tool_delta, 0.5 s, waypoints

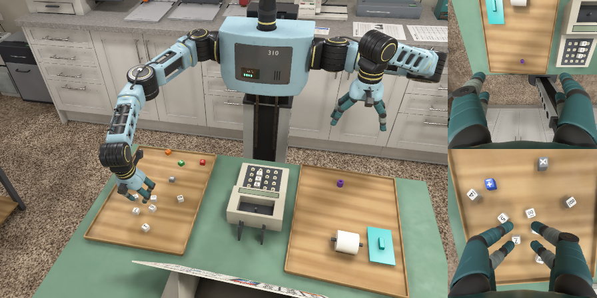R -299 836 753, 7 97 22, 96 -1 -28, 27, tips 19 -21 131, 19 21 131, -19 22 131, -19 -21 131. L 358 609 806, 0 100 0, -97 0 24, 112, tips 19 66 131, 19 -66 131, -19 -66 131, -19 66 131. Base. Camera 909, -2 66 75, 100 4 0

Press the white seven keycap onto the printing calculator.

R486485520501498500499t500500500i500500500m500500500r500500500 L500500500 B500500500
